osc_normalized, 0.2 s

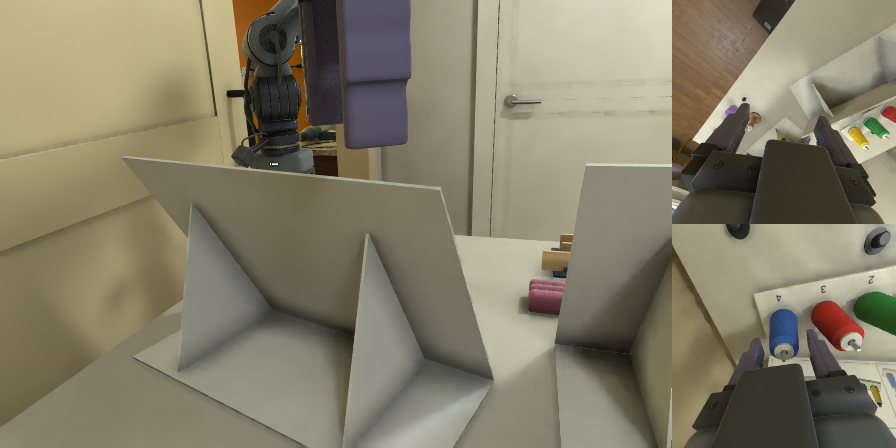R 316 -539 105, 0 0 -100, -84 55 0, 63. L 319 -26 330, 0 0 -100, 0 -100 0, 94. Base. Camera 382 242 355, -18 -93 -31, -98 21 -6

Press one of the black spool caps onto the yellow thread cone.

[-0.021, 0.002, 0.223, -0.001, -0.002, -0.086, -0.34, 0.000, 0.000, 0.000, 0.000, 0.000, 0.000, -1.00, 0.000, 0.000, 0.000]
